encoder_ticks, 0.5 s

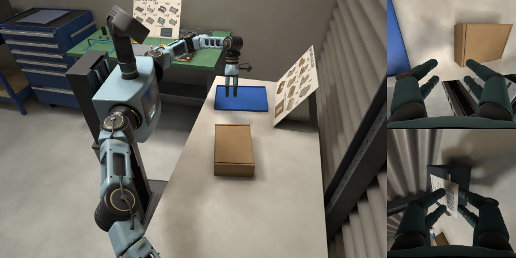R joints 90 75 -122 43 -7 56 -93, 533 -613 882, 71 35 -61, -55 -27 -79, 20, tips 18 -18 131, 19 19 131, -19 18 131, -19 -18 131. L joints 78 69 -64 113 -73 89 -43, 430 221 997, 1 -37 -93, 3 -93 37, 50, tips 19 34 132, 19 -33 131, -19 -33 131, -19 33 131. Torso joints 648. Base. Camera 437 -798 1687, -14 73 -67, 99 14 -6
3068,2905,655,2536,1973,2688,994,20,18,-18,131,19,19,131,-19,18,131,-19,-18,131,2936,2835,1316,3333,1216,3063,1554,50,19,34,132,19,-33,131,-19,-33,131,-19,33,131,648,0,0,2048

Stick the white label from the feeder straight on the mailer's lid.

3068,2905,655,2537,1972,2687,994,4,18,-8,131,19,11,131,-19,9,131,-19,-9,131,2936,2835,1316,3334,1215,3063,1554,50,19,33,131,19,-33,131,-19,-33,131,-19,33,131,648,0,0,2048
